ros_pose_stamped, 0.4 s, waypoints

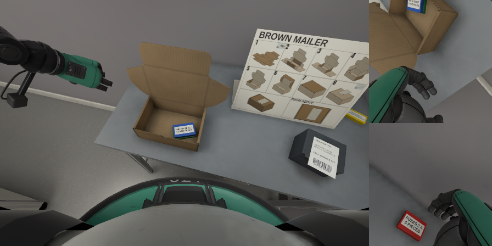R 182 -668 105, 0 1 -100, -18 -98 -1, 64, tips 15 8 125, 21 86 125, 4 87 125, -13 88 122, -27 86 110. L 445 307 174, 60 33 -73, 1 91 42, 34, tips 15 -22 124, 24 -71 125, 6 -72 125, -10 -40 66, -22 -40 59. Base. Head 0 57. Camera 91 0 514, 50 0 -87, 0 -100 0
right_pose: {position: {x: 0.1821, y: -0.6684, z: 0.1047}, orientation: {x: -0.996, y: 0.090, z: -0.002, w: 0.005}}
right_gripper: {position: 0.0636}
right_thumb: {thumb_x: 0.0150, thumb_y: 0.0079, thumb_z: 0.1245}
right_index: {index_x: 0.0212, index_y: 0.0860, index_z: 0.1253}
right_middle: {middle_x: 0.0039, middle_y: 0.0869, middle_z: 0.1253}
right_ring: {ring_x: -0.0127, ring_y: 0.0877, ring_z: 0.1217}
right_little: {little_x: -0.0270, little_y: 0.0859, little_z: 0.1101}
left_pose: {position: {x: 0.4447, y: 0.3071, z: 0.1737}, orientation: {x: 0.071, y: 0.927, z: 0.200, w: 0.309}}
left_gripper: {position: 0.0342}
left_thumb: {thumb_x: 0.0151, thumb_y: -0.0221, thumb_z: 0.1242}
left_index: {index_x: 0.0241, index_y: -0.0710, index_z: 0.1251}
left_middle: {middle_x: 0.0061, middle_y: -0.0717, middle_z: 0.1248}
left_ring: {ring_x: -0.0099, ring_y: -0.0400, ring_z: 0.0663}
left_little: {little_x: -0.0216, little_y: -0.0396, little_z: 0.0591}
base: {forward: 0.0000, left: 0.0000, turn_left: 0.000}
head: {pan: 0.001, tilt: 0.999}

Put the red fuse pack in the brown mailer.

right_pose: {position: {x: 0.1772, y: -0.7001, z: 0.0708}, orientation: {x: -0.995, y: 0.103, z: -0.002, w: 0.001}}
right_gripper: {position: 0.0660}
right_thumb: {thumb_x: 0.0150, thumb_y: 0.0069, thumb_z: 0.1245}
right_index: {index_x: 0.0212, index_y: 0.0872, index_z: 0.1253}
right_middle: {middle_x: 0.0038, middle_y: 0.0871, middle_z: 0.1253}
right_ring: {ring_x: -0.0127, ring_y: 0.0875, ring_z: 0.1217}
right_little: {little_x: -0.0279, little_y: 0.0894, little_z: 0.1087}
left_pose: {position: {x: 0.4446, y: 0.3069, z: 0.1734}, orientation: {x: 0.073, y: 0.926, z: 0.200, w: 0.311}}
left_gripper: {position: 0.0344}
left_thumb: {thumb_x: 0.0153, thumb_y: -0.0220, thumb_z: 0.1238}
left_index: {index_x: 0.0242, index_y: -0.0711, index_z: 0.1251}
left_middle: {middle_x: 0.0063, middle_y: -0.0719, middle_z: 0.1255}
left_ring: {ring_x: -0.0098, ring_y: -0.0398, ring_z: 0.0655}
left_little: {little_x: -0.0214, little_y: -0.0396, little_z: 0.0591}
base: {forward: 0.0005, left: -0.0007, turn_left: 0.001}
